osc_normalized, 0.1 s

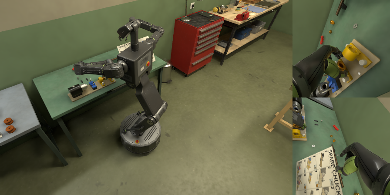R 402 -318 1154, 1 0 -100, 87 50 1, 23, tips 15 21 124, 15 73 125, 6 43 74, -10 40 66, -21 39 59. L 384 52 909, 7 35 -94, -88 46 10, 51, tips 15 -14 124, 24 -79 126, 6 -79 126, -10 -40 65, -22 -39 59. Base. Camera -697 975 1980, 37 -60 -71, -85 -53 0

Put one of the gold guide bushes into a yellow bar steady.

[0.000, 0.000, 0.000, 0.000, 0.000, 0.000, 0.53, 0.000, 0.000, 0.000, 0.000, 0.000, 0.000, 0.000, 0.000, 0.000, 0.000, 0.000, 0.000, 0.000, 0.000, 0.000, -0.005, -0.009, 0.004, -0.074, -0.008, -0.024, -0.06, 0.000, 0.000, 0.000, 0.000, 0.000, 0.000, 0.000, 0.000, 0.000, 0.000, 0.000, 0.000, 0.000, 0.000, 0.000, 0.000, 0.000, 0.000]
